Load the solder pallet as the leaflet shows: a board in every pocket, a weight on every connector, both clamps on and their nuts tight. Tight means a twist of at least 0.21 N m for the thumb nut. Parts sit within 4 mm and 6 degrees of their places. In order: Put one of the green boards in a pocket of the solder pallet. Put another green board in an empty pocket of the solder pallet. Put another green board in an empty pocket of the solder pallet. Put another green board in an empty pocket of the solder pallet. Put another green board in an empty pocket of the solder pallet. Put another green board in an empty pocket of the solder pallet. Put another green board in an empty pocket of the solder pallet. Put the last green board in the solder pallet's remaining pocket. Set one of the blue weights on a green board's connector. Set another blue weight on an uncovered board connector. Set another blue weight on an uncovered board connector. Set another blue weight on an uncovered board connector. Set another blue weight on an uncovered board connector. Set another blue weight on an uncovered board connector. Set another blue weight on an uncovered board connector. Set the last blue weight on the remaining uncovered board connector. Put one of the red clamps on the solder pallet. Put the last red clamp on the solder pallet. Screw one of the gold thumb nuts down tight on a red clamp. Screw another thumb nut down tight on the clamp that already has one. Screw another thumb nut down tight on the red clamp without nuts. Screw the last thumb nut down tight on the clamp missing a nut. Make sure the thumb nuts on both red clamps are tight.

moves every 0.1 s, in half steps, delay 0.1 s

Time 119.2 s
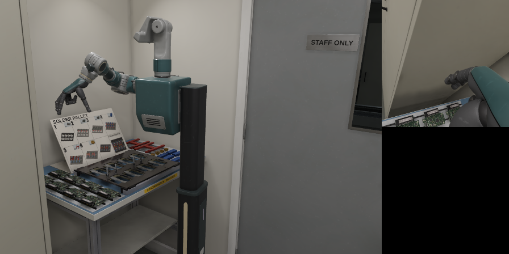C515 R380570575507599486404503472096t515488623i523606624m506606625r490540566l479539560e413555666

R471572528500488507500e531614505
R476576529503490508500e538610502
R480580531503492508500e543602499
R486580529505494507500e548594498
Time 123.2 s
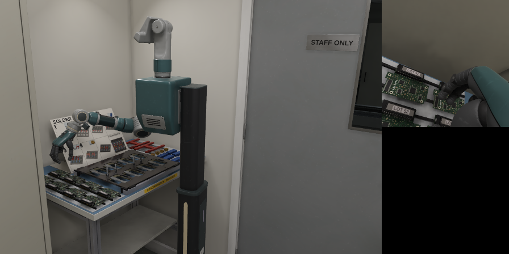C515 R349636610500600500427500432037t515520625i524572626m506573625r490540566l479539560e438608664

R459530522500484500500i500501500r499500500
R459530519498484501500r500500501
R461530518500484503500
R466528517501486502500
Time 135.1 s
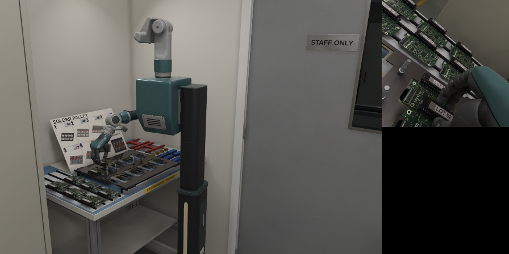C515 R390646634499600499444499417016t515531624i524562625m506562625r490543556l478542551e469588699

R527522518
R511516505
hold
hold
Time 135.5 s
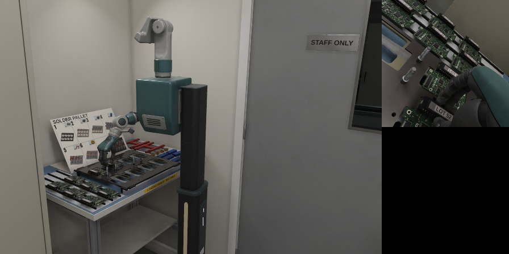C515 R396650638499600499444499417016t515531624i524562625m506562625r490543556l478542551e477587701

hold
hold
hold
R498498497
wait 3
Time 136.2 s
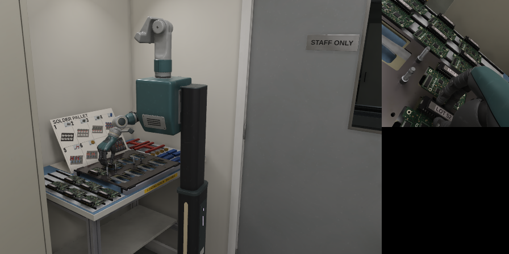C515 R396650638500600499444499417016t515531624i524562625m506562625r490543556l478542551e477587701

R501506494
R501514494500500503500
R501514494
R500510497
R500506497
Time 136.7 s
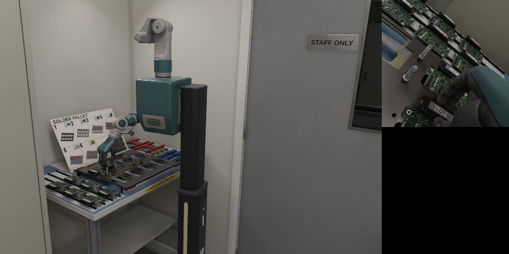C515 R395652638499600499444498417016t515531624i524562625m506562625r490543556l478542551e477588700

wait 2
Rt501512497i499494498m500495499
R502502499t500504499i500498499m500498499
Rt500499500i500501500m500501500
R502500499t500499500i500501500
Rt500498500i500502500m500502500
R500496497t500497500i500502500m500502500
R500488497t500494500i500507500m500506500r500499501l500499501
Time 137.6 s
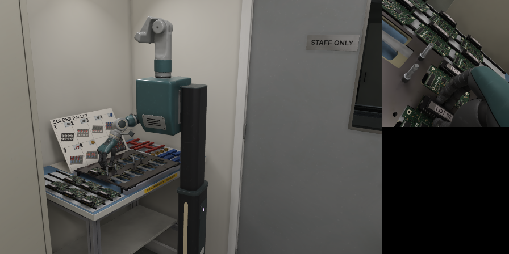C515 R395653638498600499444498417020t515529624i524564625m506564625r490543556l478542551e477588700

R498478494t500493500i500507500m500507500r500499502l501497503
R487474482t500496500r500498506l500499504
R470472468r500499504l500499503
R449480448r500497504l500499505
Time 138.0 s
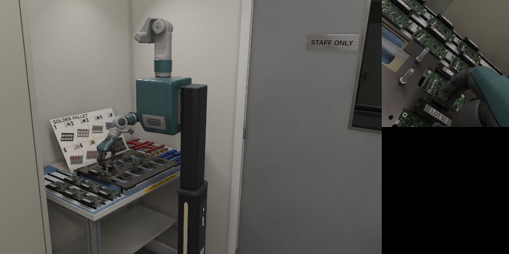C515 R394649636498600499444498417033t515522624i524571625m506571625r490542558l478540553e476587700

R433488432502502499500r500498503l501499504e416518468
R425494425r500499503l501500504
R422496425r500500502
R424500424r500500502
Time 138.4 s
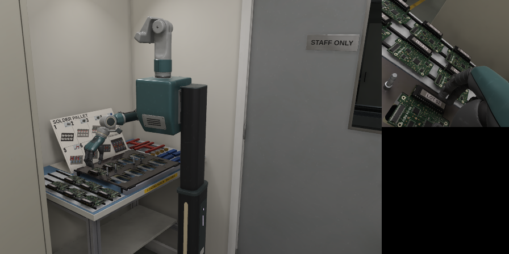C515 R381646624499600500443499418034t514522624i524571625m506571625r490539563l479539558e459591694

R427500424500502500500r500501501
R429506428r500501501
R436514437r500501501
R457520457
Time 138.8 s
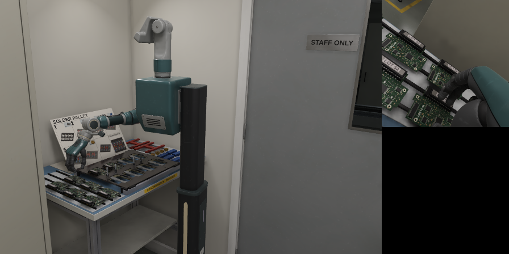C515 R365646608501600499442500418034t514522624i524571625m506571625r490540565l479539559e441595680

R478520476
R494514492
R500504497
hold
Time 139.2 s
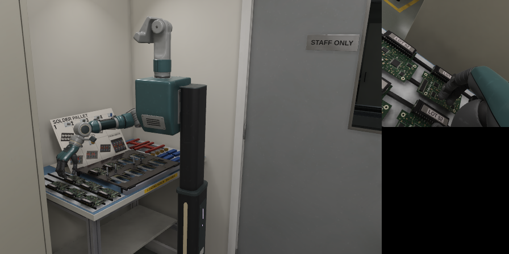C515 R358650602500600500442500418034t514522624i524571625m506572625r490540566l479539559e435597673

hold
R500516497t500502500i500497500m500497500
R502530496500502500500t501504500i500495500m500495500
R502528496i500495500m500495500
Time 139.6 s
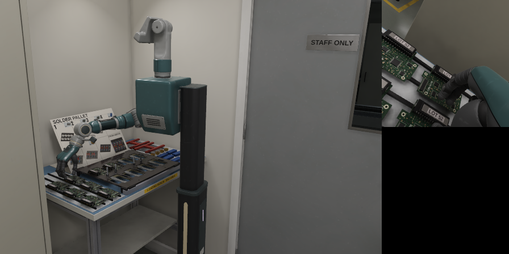C515 R358651602500600499442499418033t515523624i524571625m506571625r490540566l479539559e436598673

R500516497t500503500i500495500m500495500
R500508497t500503500i500495500m500495500
Rt500503500i500495500m500495500
R502500499t500503500i500495500m500495500
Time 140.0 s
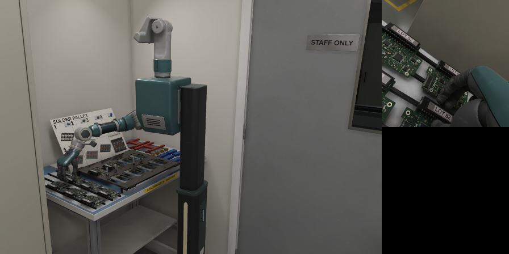C515 R358656601500600499442499419022t515527624i524564625m506564625r490540566l479539559e436600672

Rt500501500i500495500m500495500
Rt500502499i499498499m500499499
Rt501510498i499497499m500497498r500500498l500500499
Rt501517496i499495498m500495497r500500497l500500497
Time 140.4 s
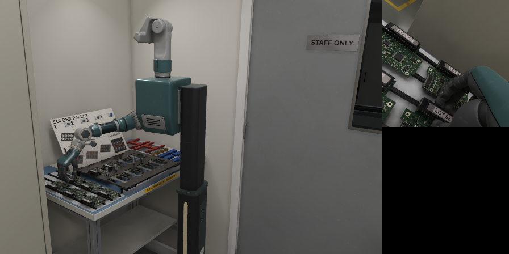C515 R358656602500600499442499419018t515527624i524560626m506560626r490540566l479539559e436600672

R500498497t502517495i499493497m500493497
R500490497t501517495i498491497m499491497r500500497l501500497
R503480498r500500497e496486508
R506466501l501501498
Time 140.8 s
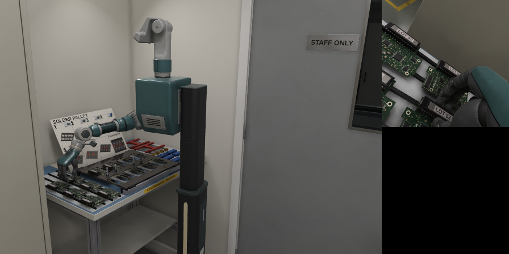C515 R358655602500600499442499419016t515530624i524561625m506561625r491540562l479539556e436600672

R510454507i499490497r500500497l500500498
R525452524
R539458541r499501497l500500498
R555472557500498500500
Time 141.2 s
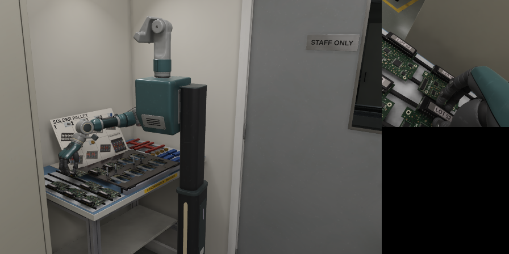C515 R361647604500600499442499419016t515530624i524560625m506560625r491540559l479540554e438595677

R563486565
R570496571r500501499l500501499
R570500571
R570504571
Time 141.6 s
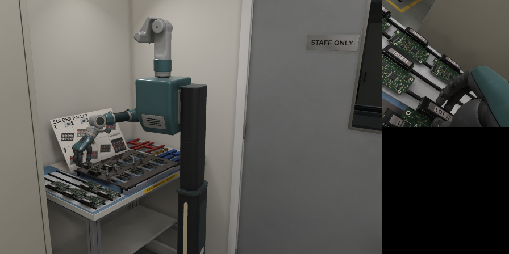C515 R374643619499600499442499418016t515529624i524560625m506560625r490541557l479540552e452592690

R570504571i498491497r500501499l500501499
R569502574e583466542
R569502574500498500500e583460537
R568504572
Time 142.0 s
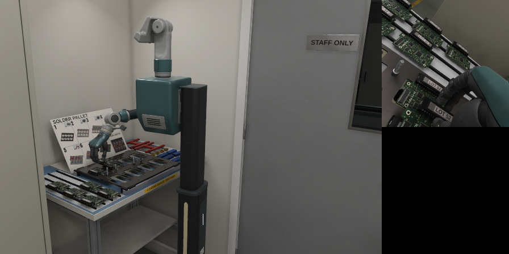C515 R388644635499600499442499418016t515530624i523560625m506560625r490542556l478542551e470587699

R570506571
R565510567
R558518557
R538522537500498497500
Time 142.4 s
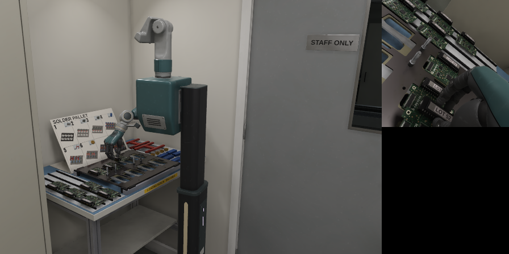C515 R403645651498600499443498418016t515530624i523560625m506560625r490542556l478542551e488579705

R518522519
R505514504502500499500
hold
hold
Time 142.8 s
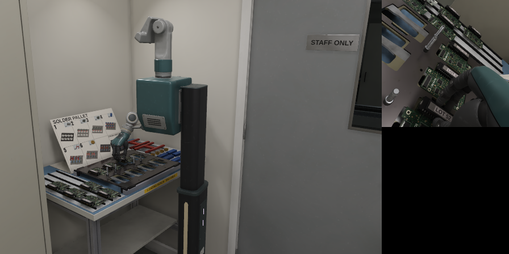C515 R408650657499600499443499418016t515530624i523560625m506560625r490542556l478542551e493577705

hold
hold
Re507512495
Re511522492
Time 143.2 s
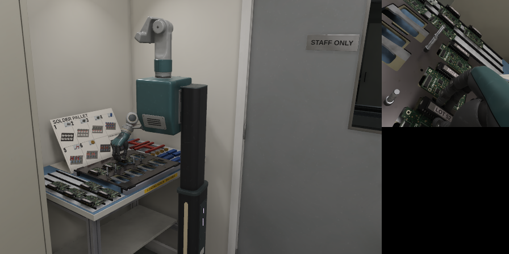C515 R408650657499600500443499418016t515530624i523560625m506560625r490542556l478542551e493577705

Re514528488
R500498497e514532485
Re514532485
Re513534484
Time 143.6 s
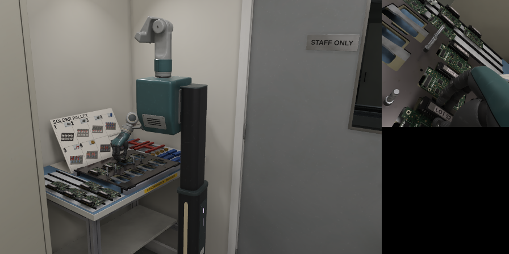C515 R408650657500600499443499418016t515530624i523560625m506560625r490542556l478542551e496583702

Rt500517495i499491497r500501500e513538481
Re511536480
hold
hold
